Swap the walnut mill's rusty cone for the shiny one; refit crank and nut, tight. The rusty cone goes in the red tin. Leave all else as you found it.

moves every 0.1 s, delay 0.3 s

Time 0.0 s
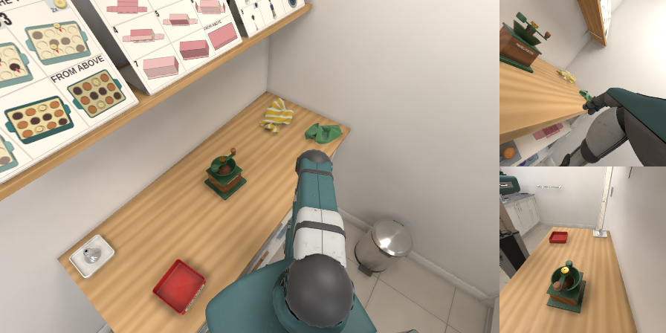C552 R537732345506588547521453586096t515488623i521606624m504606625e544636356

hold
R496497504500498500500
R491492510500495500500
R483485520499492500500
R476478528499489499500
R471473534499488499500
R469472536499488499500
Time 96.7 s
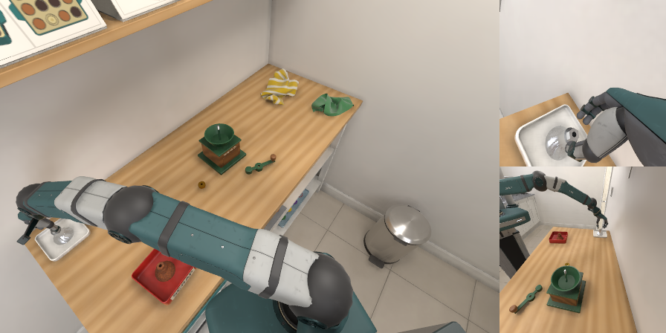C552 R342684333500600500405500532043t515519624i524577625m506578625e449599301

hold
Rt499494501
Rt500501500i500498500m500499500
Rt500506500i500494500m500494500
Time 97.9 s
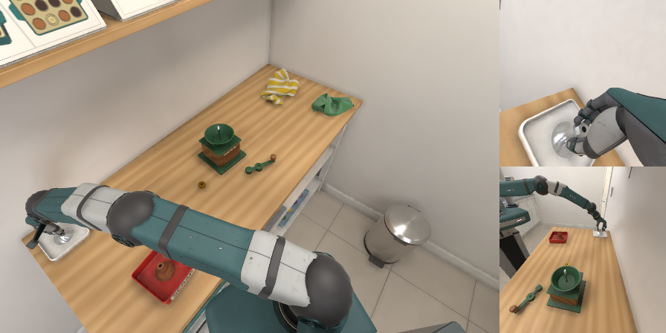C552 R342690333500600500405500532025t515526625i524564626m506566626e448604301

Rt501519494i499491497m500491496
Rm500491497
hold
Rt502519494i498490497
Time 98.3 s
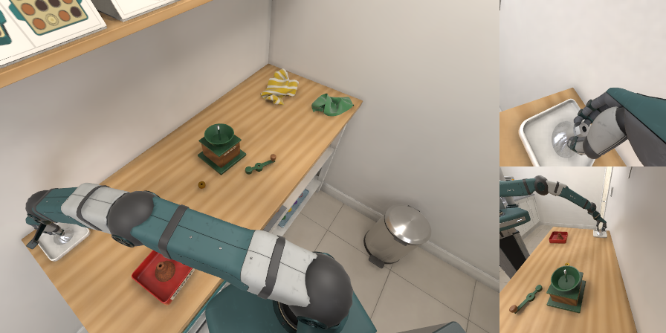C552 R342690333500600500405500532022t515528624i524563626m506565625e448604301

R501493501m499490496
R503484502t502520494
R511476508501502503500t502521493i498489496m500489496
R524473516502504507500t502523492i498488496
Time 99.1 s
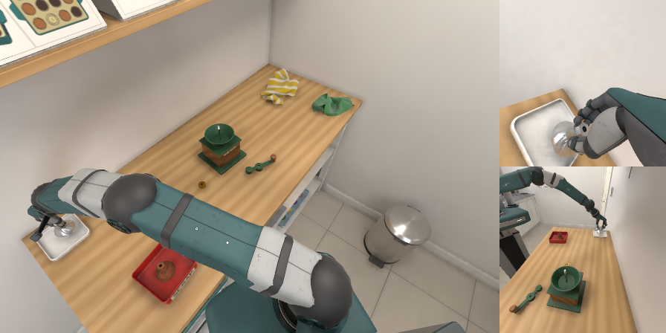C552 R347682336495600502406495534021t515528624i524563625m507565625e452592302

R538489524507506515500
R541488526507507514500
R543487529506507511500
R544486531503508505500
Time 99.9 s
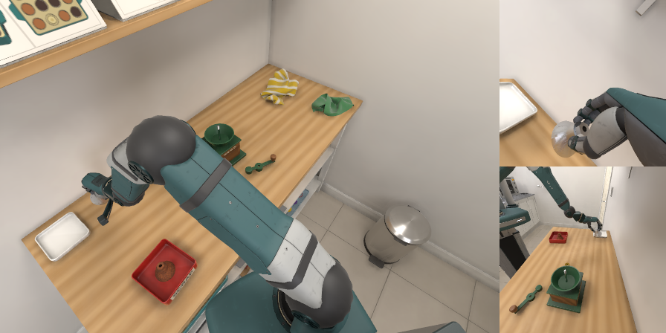C552 R380670358462590522423456546021t515528624i525563625m507566625e469567308

R544484532500509499500
R544485532500509499500
R544485532500510500500
R544485532500510500500
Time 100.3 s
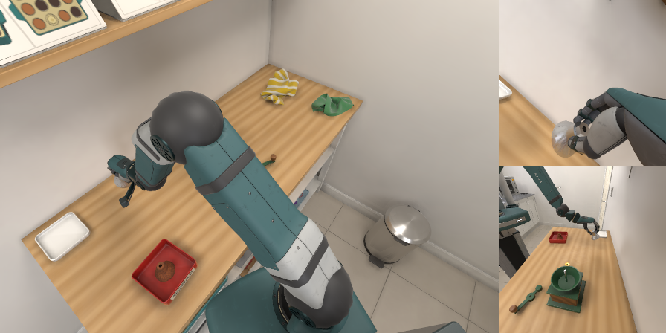C552 R397664371466590527429457555021t515528624i525563625m507566625e479559312

R544485532500510499500
R544485532500510499500
R545484532499510499500
R545484532499510499500
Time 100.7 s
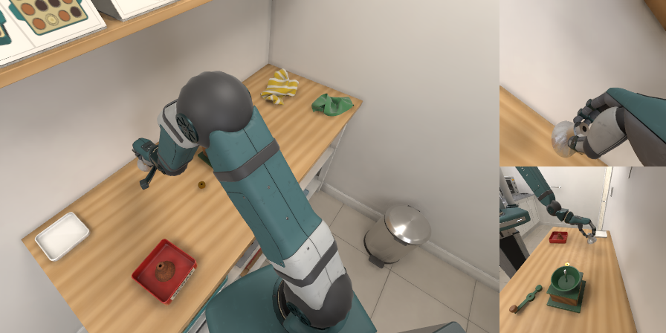C552 R415658384470590531437457564021t515528624i525563625m507566625e488553314

R544484532496510497500t504525491i497487496m499487495
R542485532492510494500
R539486531488509491500
R536488529486508491500
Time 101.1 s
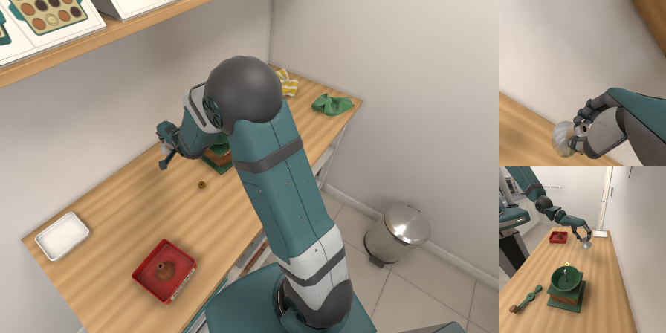C552 R433652396475591533446459573021t515528624i525563625m507566625e497549314

R535490528485508491500
R535492528485508492500
R537493529487508493500
R540495530489508494500
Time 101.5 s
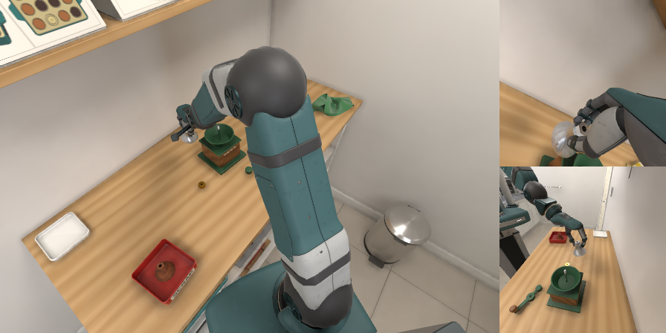C552 R448647407489598519452478585021t517528624i524563625m506565625e504546315

R537496527493508496500
R530498521497506499500
R519499513500504500500
hold
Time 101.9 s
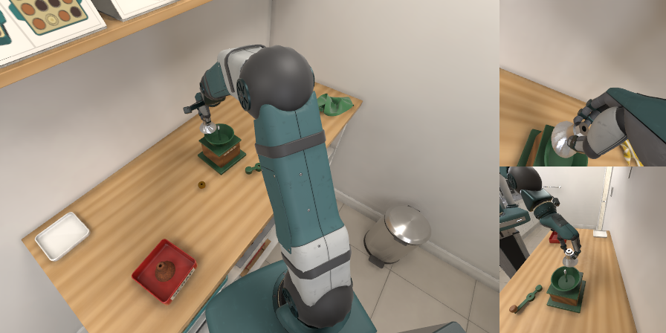C552 R463645418499600501461499592021t517529624i524563625m506565625e508549321

R503499502
hold
hold
hold
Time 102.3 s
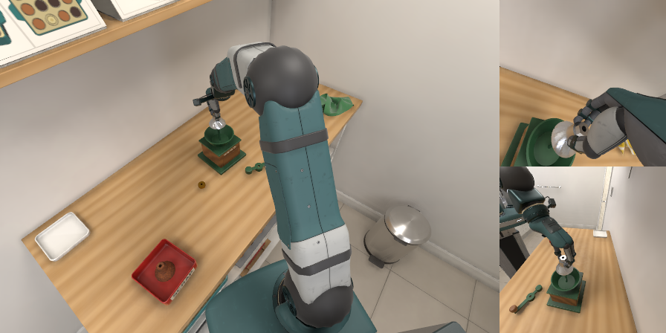C552 R469645423500600500466500594021t517529624i524563625m506565625e510550324

R500503500
R500506500
R500509499
R500508500
R500509500t502524491i497486495m500488495
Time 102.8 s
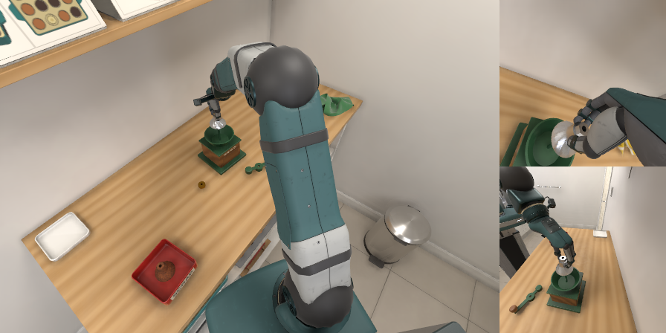C552 R470645423500600500466500594021t517529624i524563625m506565625e510550324

R500511500
R501516499
R500520500
R500523500
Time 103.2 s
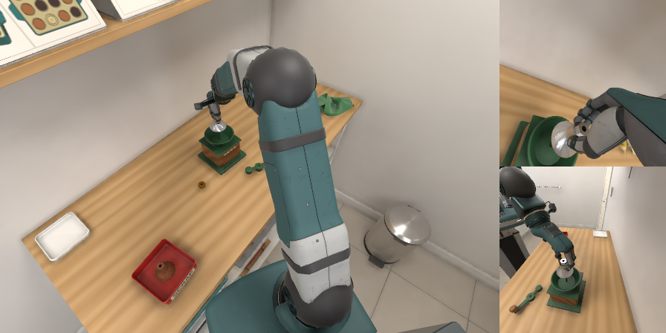C552 R470649423500600500466500594021t517529624i524564625m506565625e510552325

R500524500
R500522500
R501519500
R500514500
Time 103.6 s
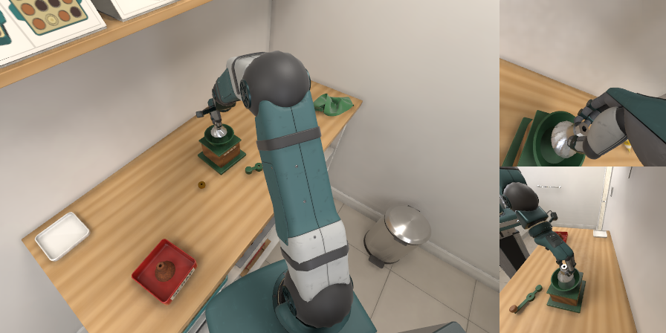C552 R470657423500600500466500594021t517528624i524563625m506565625e508554329

R500510500
Rt501524491
hold
hold
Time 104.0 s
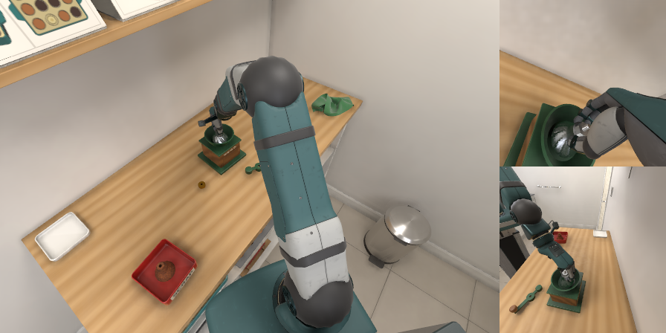C552 R470665423500600500466500594021t517528624i524563625m506565625e507558332

R501500500499505503500t501523493i498487496m500489496
R502500500498510507500t501521493i498489496m500490496
R502500500497513509500t501519494m500491496
R502500500497514510500t501518495i498490497m500492497
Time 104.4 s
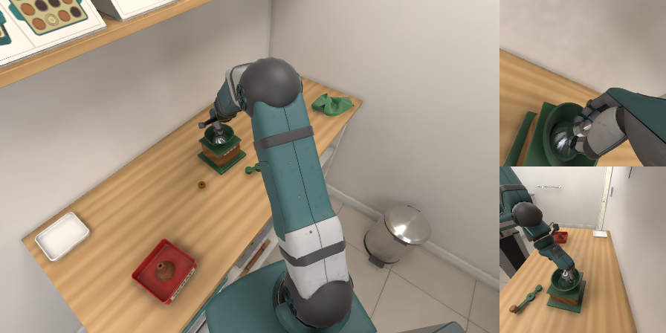C552 R470666423500600500466500594021t516528624i524563625m506565625e507558332

R502500499498514510500t501517495i498491497
R502500499499513510500
R502500499499513510500t502516495m500493497
R502500499499513510500t502516496m500493498
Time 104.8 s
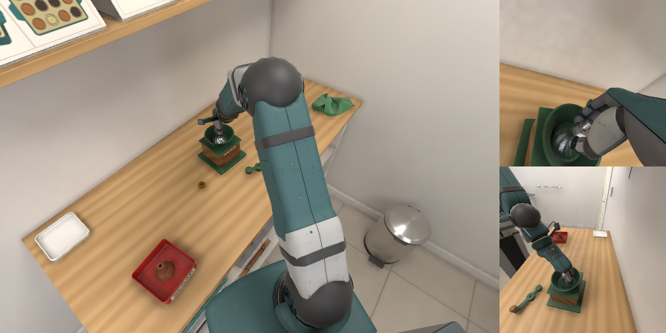C552 R470666423488599498482500598021t515528624i524563625m506565625e508558332

R501500499500508507500
hold
R500500500
hold
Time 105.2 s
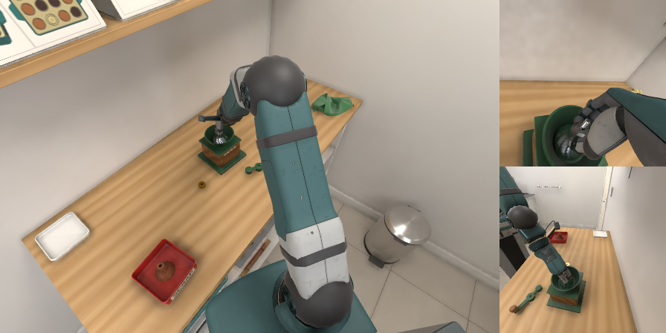C552 R470666423474597500500500600022t515528624i524563625m506566625e509557332

Rt502512497i499493498m500495499
Rt500504499i500498499m500498499
Rt500499500i500501500m500501500
R500499499t500497500i500503500m500503500
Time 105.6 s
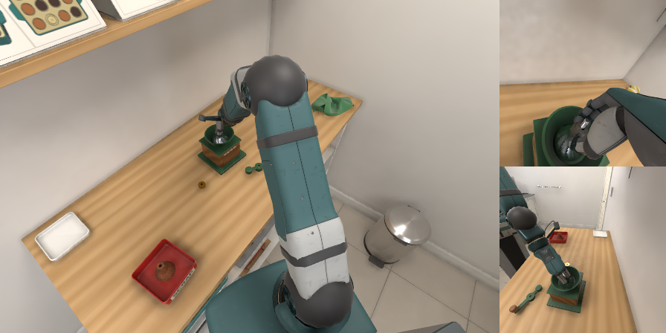C552 R470666423472596501503500600022t515528624i524563625m506565625e509557332

R500497500t500496500i500505500m500505500
R499491500500495496500t500488500i500515500m500514500
R498485500501490492500t500490500i500512500m500511500
R498479500502486490500t500494500m500506500
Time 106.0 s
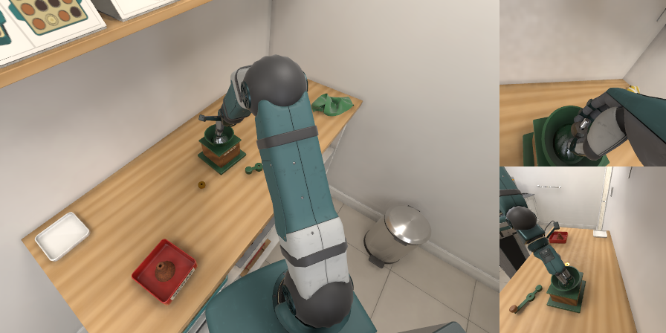C552 R470666423472596501503500600027t515525624i524566625m506568625e509557332

R498476500502485489500i500501500
R498475500502485488500
R499476499502485489500t500498500i500502500m500501500
R507479496503488491500i500502500
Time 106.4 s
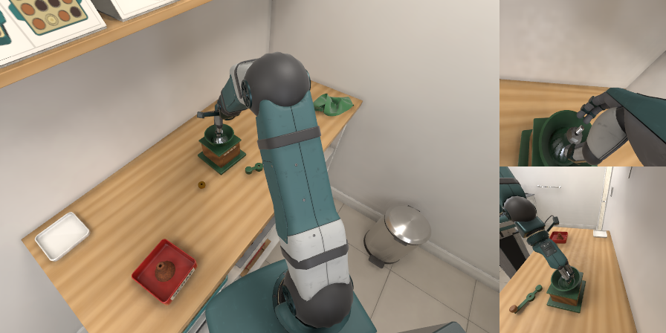C552 R470659423483598500488498599049t515515624i524579625m506579625e509555330

R517484491505493494500t500495500i500505500m500505500
R530491486509499498500
R538498483514503503500t500495500i500505500m500505500
R540504481517506505500
